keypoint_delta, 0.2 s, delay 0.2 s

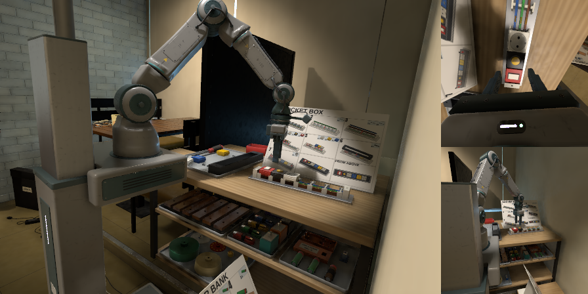R 216 226 879, 0 100 0, -34 0 -94, 58. Base. Camera 323, 1 22 97, 100 -5 0

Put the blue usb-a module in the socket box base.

R430500545478499511521500493
